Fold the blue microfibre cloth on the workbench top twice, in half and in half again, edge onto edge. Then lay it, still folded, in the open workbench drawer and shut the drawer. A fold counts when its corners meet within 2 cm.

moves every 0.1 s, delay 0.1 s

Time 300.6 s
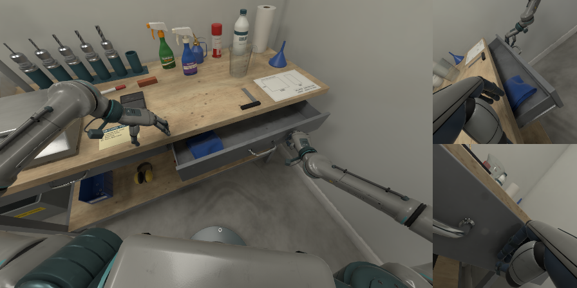C554 R588645363501581559501441581003t515537622i521553620m504559623r488558619l472560608e625582244 L443604330500600500411500454093t515508622i521399620m504397623r488396620l472400599e378577249

R482507538518497500500i501510502m500499500e485530533
R482508538519497500500i501511503
R482507536518498500500i501512503m500498500
R483507536516498500500i501511502
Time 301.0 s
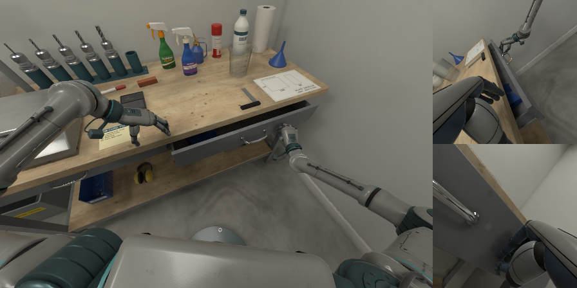C554 R581646379498563578498422563004t515537622i521555621m504559623r488558619l472560608e619593258 L444604330500600500411500454093t515508622i521399620m504397623r488396620l472400599e378577250

R482505537511498500500i501510502
R482503538506499500500i501510502
R484501534
R487501526501501500500
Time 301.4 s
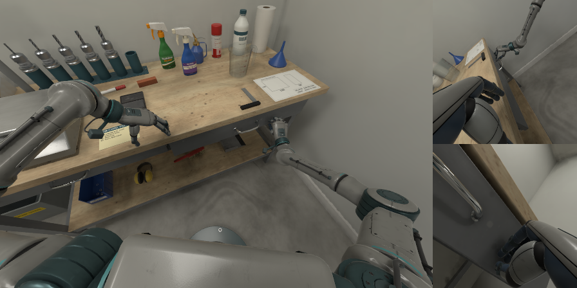C554 R574648394496551586497414551006t515537622i521559622m504558623r488558619l472560608e608601272 L443604330500600500411500454093t515508622i521399620m504397623r488396620l472400599e378577249

R493500515e488507510 L499500500
Ri501505501
R501500500500500500500i500496499
Ri499493499
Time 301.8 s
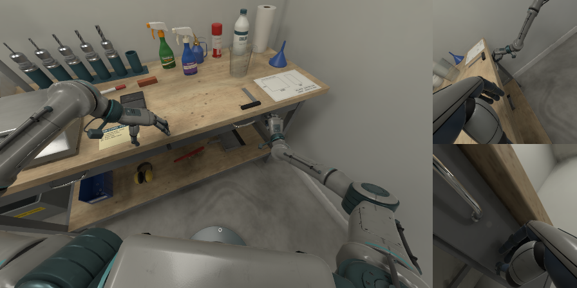C554 R571648400497551586497414551009t515537622i522566623m504558623r488558619l472560608e603604277 L443603330500600500411500454093t515508622i521399620m504397623r488396620l472400599e378577249

Ri499493499
hold
hold
R500500501
R499501503
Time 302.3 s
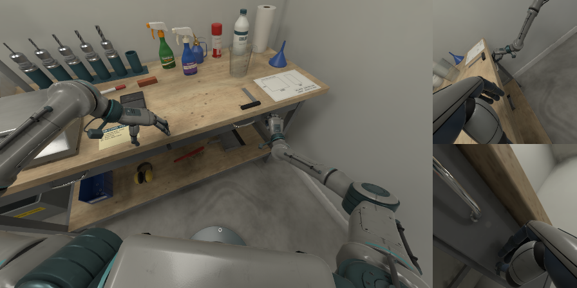C554 R571647400496551586497414551005t515537622i521558622m504558623r488558619l472560608e603604276 L443603330500600500411500454093t515508622i521399620m504397623r488396620l472400599e378577249

R498501505
R498500505
R497500505
R497500505
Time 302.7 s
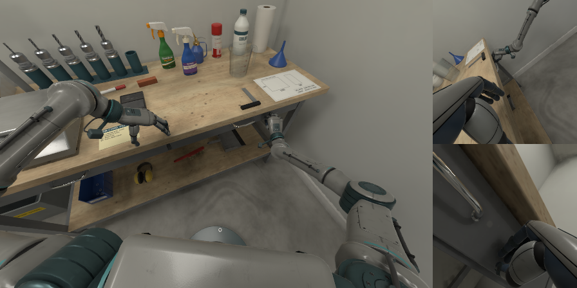C554 R570648402496551586497414550005t515537622i521558622m504558623r488558619l472560608e601604278 L443603330500600500411500454093t515508622i521399620m504397623r488396620l472400599e378577249

R498500505
R497501506
R496502507i500504501
R500502500i501507502
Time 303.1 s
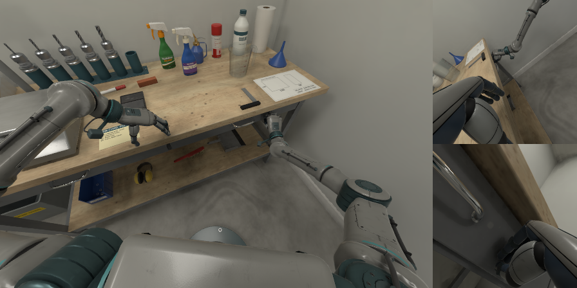C554 R570647403497550586497414550003t515537622i521553620m504558623r488558619l472560608e600604280 L443603330500600500411500454093t515508622i521399620m504397623r488396620l472400599e378577250

Ri501510503
Ri501509502
Ri501509502
hold
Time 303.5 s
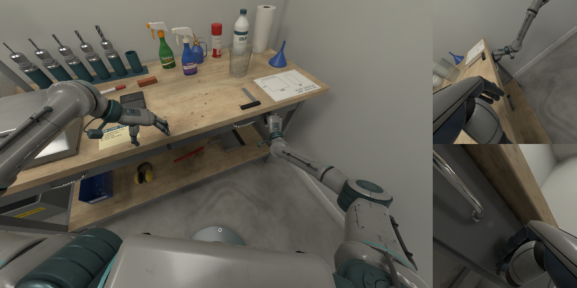C554 R570647403496551586497414550004t515537622i521554621m504558623r488558619l472560608e601604279 L443603330500600500411500454093t515508622i521399620m504397623r488396620l472400599e378577249

R499500502i501509502
R500500498t500494500i501516503m500507500r500506500l500507500
R506500484t500491500i500521503m500509500r500509500l500508500
R513500470501500501500t500494500i500518502m500506500r500506500l500506500
R518499459t500486500i499515500m500514500r500513500l500511500
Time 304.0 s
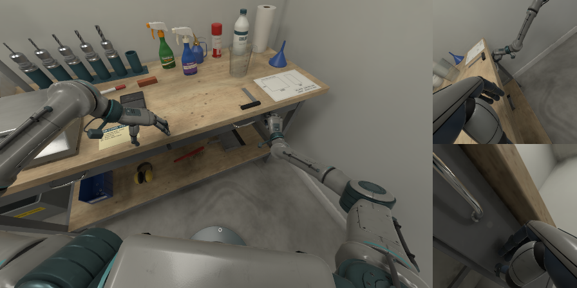C554 R571647400496551586497414550017t515533622i522567623m504563623r488563619l472565608e603603277 L443604329500600500411500454093t515508622i521399620m504397623r488396620l472400599e378577249

R519495457499500500500t500495500i500498499m500505499r500505500l500505500
R517490462494500500500t500485500i500506499m500515499r500512500l501512499
R515486468488500500500t500492500i500501500m500507500r500508500l500509499
R513481473485500500500t500481500i500516499m500518500r500517500l500514497
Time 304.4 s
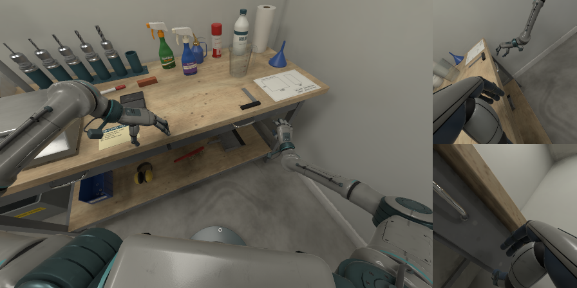C554 R579646383497553585498415553036t515523622i521575623m504573623r488573620l472574608e615597264 L443603330500600500411500454093t515508622i521399620m504397623r488396620l472400599e378577249

R511478476483499499500t500492500i500504500m500504500r500506500l500506499
R509478479484499499500t500486500i500513499m500513500r500514500l500509497
R507481483486499500500t500481500i500517496m500519500r500520500l499516493
R504490490
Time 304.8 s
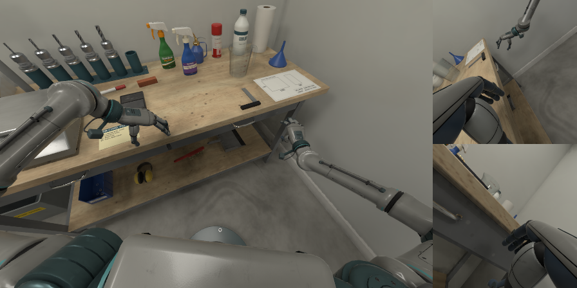C554 R584638372497571570497430571063t515508622i521586623m504586623r488586620l473586605e623585251 L443603330500600500411500454093t515508622i521399620m504397623r488396620l472400599e378577249

R501497497497500500500
Rl500504498
hold
hold
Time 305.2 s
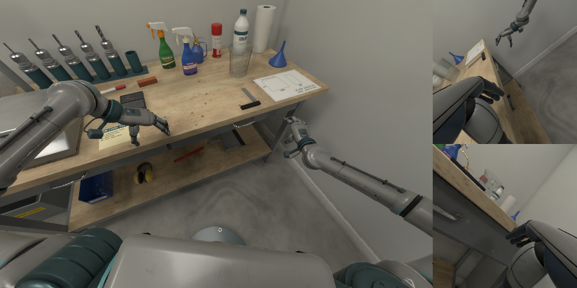C554 R585635369497576565497435576093t515490622i521603619m504604623r488605620l472601599e624582248 L443603330500600500411500454093t515508622i521399620m504397623r488396620l472400599e378577249

hold
hold
hold
hold
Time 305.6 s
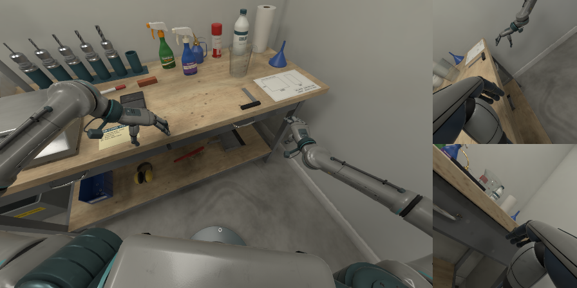C554 R585635369497576565497435576093t515490622i521603619m504605623r488605620l472601598e624582248 L443603330500600500411500454093t515508622i521399620m504397623r488396620l472400599e378577249

hold
hold
hold
hold
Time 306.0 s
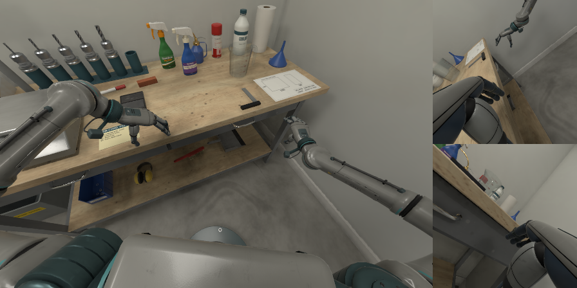C554 R585635369497576565497435576093t515490622i521603619m504605623r488605620l472601598e624582248 L443603330500600500411500454093t515508622i521399620m504397623r488396620l472400599e378577249

done
